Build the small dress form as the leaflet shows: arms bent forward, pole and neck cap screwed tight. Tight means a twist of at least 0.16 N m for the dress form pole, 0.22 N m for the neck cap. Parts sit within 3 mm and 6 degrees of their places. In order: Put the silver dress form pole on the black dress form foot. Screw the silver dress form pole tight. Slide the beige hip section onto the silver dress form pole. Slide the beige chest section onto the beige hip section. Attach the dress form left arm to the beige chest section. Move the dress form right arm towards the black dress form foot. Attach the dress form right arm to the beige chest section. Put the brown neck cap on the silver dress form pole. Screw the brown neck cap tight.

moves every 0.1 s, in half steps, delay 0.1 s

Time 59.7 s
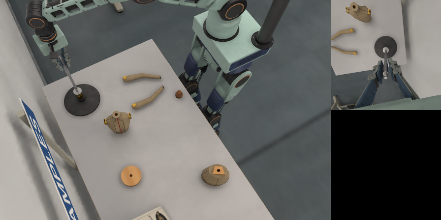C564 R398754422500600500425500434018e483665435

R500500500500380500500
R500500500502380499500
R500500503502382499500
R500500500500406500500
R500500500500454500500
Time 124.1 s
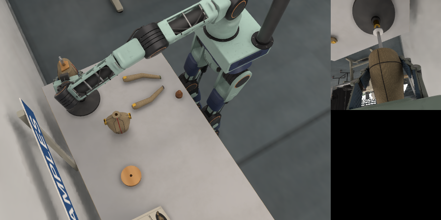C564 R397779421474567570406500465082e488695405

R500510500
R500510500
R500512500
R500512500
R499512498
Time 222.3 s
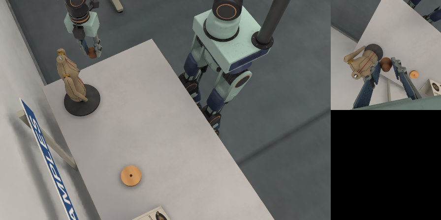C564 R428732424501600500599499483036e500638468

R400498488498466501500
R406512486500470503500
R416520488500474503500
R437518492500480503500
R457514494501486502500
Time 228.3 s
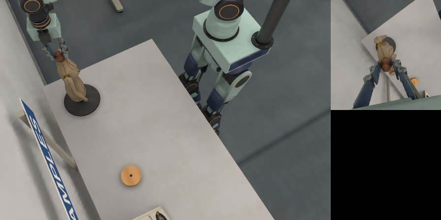C564 R398738422500600500598500518036e478665458

R500504500500558500500
R500504500500566500500
R500504500500568500500
R498504501500568500500
R498504501500568500500
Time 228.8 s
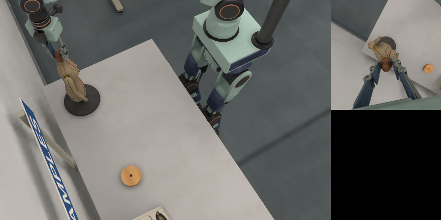C564 R398738422500600499595500470036e479664456

R498504501500568500500
R498504501500568500500
R498504501502568499500
R498504501502568499500
R497504503500568500500
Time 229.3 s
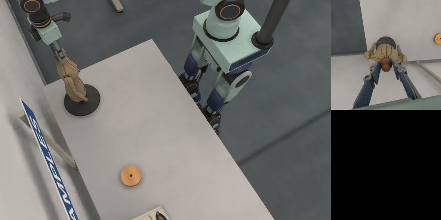C564 R398738422500600499560499420036e480663454

R497504503501568502500
R497504503501568502500
R497504503501568502500
R495504504501568502500
R497504505502568499500
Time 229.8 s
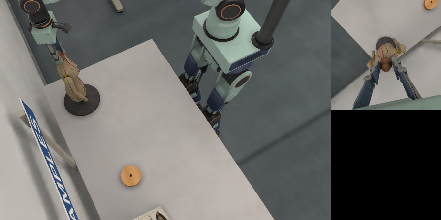C564 R398738422500600500502500400036e481661451

R497504505502568499500
R497504505503568500500
R497504505503568500500
R497504505503568500500
R498504507503568500500
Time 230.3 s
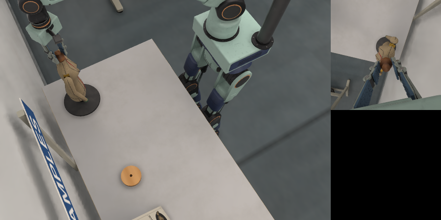C564 R398738422500600500443500418036e481661448

R498504507503568500500
R498504507503568500500
R498504507503556500500
R498504507503530500500
hold
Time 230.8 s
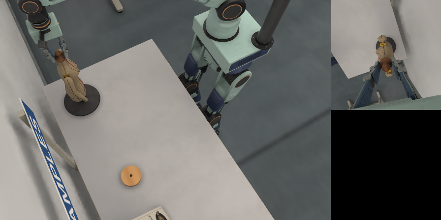C564 R398738422500600500407500463036e482661446

hold
hold
R498502507
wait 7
R498500501500500500500
hold
hold
hold
R500500500
hold
hold
hold
R500500500500500500515
R500500500500500500512
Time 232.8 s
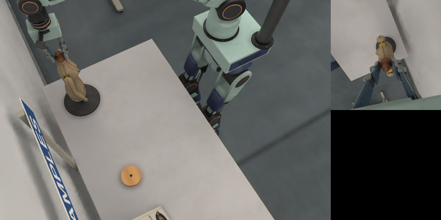C564 R398738421500600500406500467036e482661445

hold
hold
hold
hold
R500502503502456499500
R499502506503412500500
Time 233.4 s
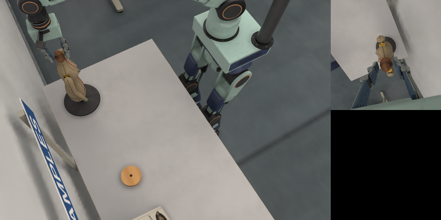C564 R398738421500600500406500467048e482661445

R499502506500396500500
R501500502500394500500
R500500500500394500500
R499500498500392500500
R498500501500394500500
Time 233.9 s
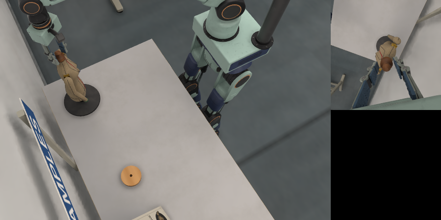C564 R398738422499600501469500405048e482661449

R500500500500392500500
R500500500500392500500
R500500500500392500500
R500500500500394500500e491508518
R500500500500402500500
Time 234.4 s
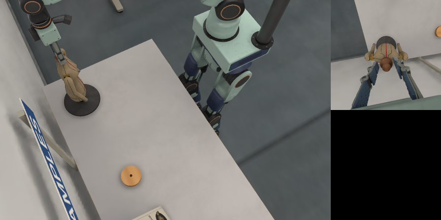C564 R398738422499600500564501423048e481661452

R500500500500438500500
hold
R502500499
hold
R500500500500500500460
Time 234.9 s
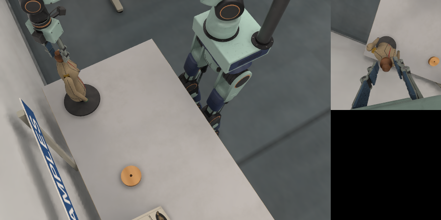C564 R398738422499600500592501460048e480662455

R500500500500500500460
R500500500500500500460
R500500500500500500463
hold
hold
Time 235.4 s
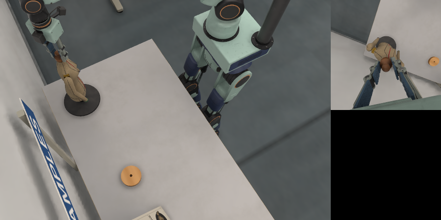C564 R398738422499600500592501460035e480662455

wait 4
R500500500500508500500
R500500500500520500500
R500500500500528500500
R500500500500530500500
R500500500500530500500
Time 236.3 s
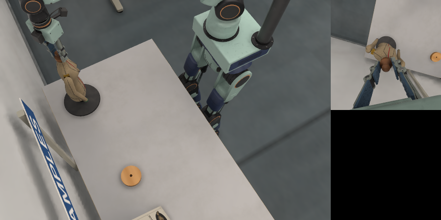C564 R398738422499600500586500449035e480662454

R498500501500532500500
R498500501500532500500
R500500500500532500500
R500500500500530500500
R498500501500530500500
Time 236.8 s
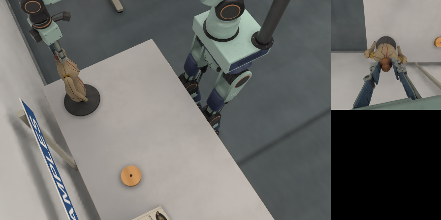C564 R398738422499600500568500426035e481661453

R500500500500530500500
R500500500500530500500
R500500500499530498500
R498500501499532498500
R500500500500532500500
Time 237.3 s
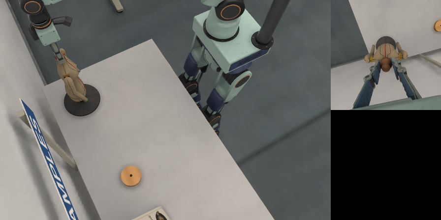C564 R398738422499600500545500410035e481661452

R500500500500530500500
R498500501500530500500
R500500500500532500500
R500500500500524500500
R498500501500512500500
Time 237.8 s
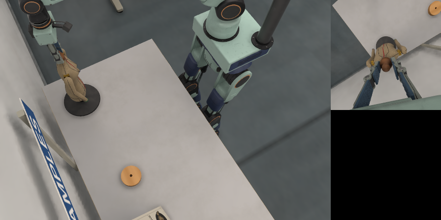C564 R398738422500600500516500401035e481661450

hold
hold
R500500500498504501500
R500500500498532501500
R499500498500562500500
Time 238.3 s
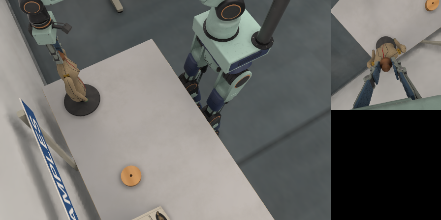C564 R398738422499600500510500401035e482660450

R499500498499574498500
R500500500499576498500
R500500500498578501500
R499500498498578501500
R497500500500578500500
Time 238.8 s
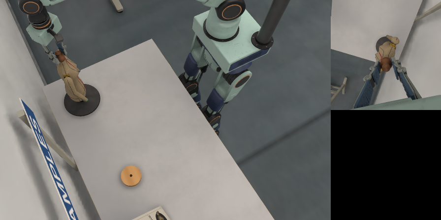C564 R398738422500600500447500415035e482660447

R497500500500578500500
R500500500498576501500
R500500500498578501500
R497500500500578500500
R497500500500576500500
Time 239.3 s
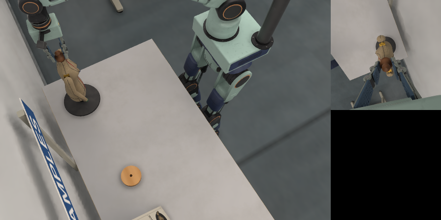C564 R398738422500600500404500472035e483660444

R500500500498576501500
R500500500500578500500
R498500501500578500500
R498500501500578500500
R500500500500576500500
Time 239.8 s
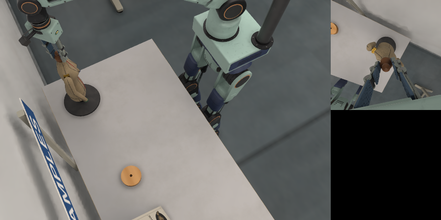C564 R398738422500600500410500543035e483661441

R500500500500572500500
R500500500500546500500
R500500500500516500500
hold
hold
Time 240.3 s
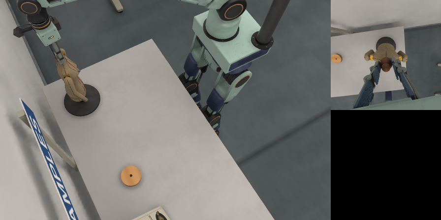C564 R398738422500600500441500580035e484661439

R500500500500500500519
hold
hold
hold
hold
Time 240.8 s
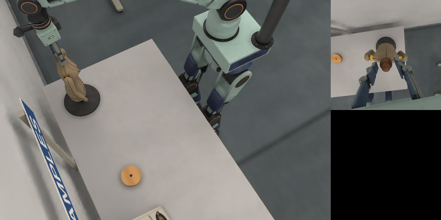C564 R398738422500600500441500580054e484661439

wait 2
R500500500500474500500
R500500500500426500500
R501500502500392500500
R501500502500382500500
R500500503500378500500
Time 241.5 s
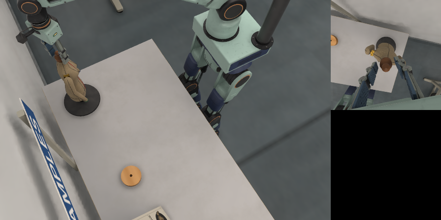C564 R398738422500600500411500545054e484660440

R498500501501378502500
R500500500501382502500
R502500499500380500500
R500500500500382500500
R500500500500380500500
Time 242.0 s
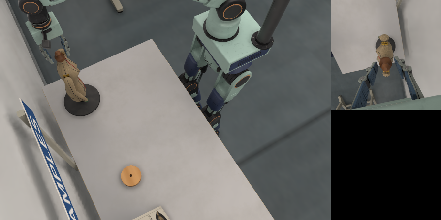C564 R398738422499600500421499439054e483660444

R500500500502382499500
R502500499502380499500
R500502500500380500500
R501500502500380500500
R501500502500406500500
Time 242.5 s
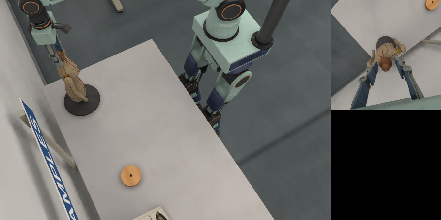C564 R398738422500600500521500402054e482661448

R499500498500456500500
hold
hold
hold
hold
R500500500500500500460
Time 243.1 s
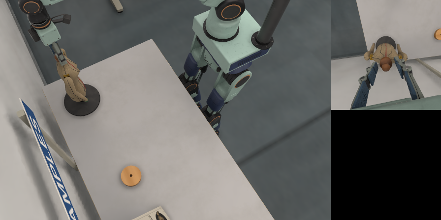C564 R398738422500600500559500420054e481661450

R500500500500500500460
R500500500500500500460
R500500500500500500460
R500500500500500500464
hold
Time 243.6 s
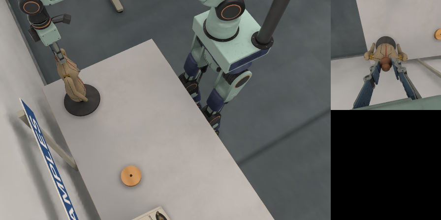C564 R398738422500600500559500420035e481661450

hold
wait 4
R500500500500518500500
R500500500500548500500
R500500500500572500500
R500500500500580500500
